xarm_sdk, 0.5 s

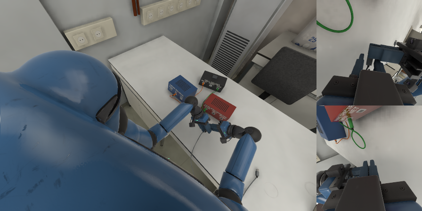R 521 -1 75, 0 71 -70, 0 -70 -71, 7. L 489 3 71, 0 -71 -71, 0 -71 71, 31. Base. Head 42 58. Camera 82 46 794, 40 36 -85, 67 -74 0
right.set_servo_cartesian([521.0, -0.6, 74.7, -134.8, 0.2, 0.1])
right.set_gripper_position(62)
left.set_servo_cartesian([488.8, 3.0, 71.2, 134.9, -0.1, 0.2])
left.set_gripper_position(278)
base.move(0.0, 0.0, 0.0)
head.move(42.0, 57.7)

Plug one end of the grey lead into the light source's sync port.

right.set_servo_cartesian([521.4, -0.3, 74.9, -134.8, 0.2, 0.1])
right.set_gripper_position(216)
left.set_servo_cartesian([488.8, 3.6, 71.1, 134.8, -0.2, 0.2])
left.set_gripper_position(0)
base.move(0.1, 0.1, 0.0)
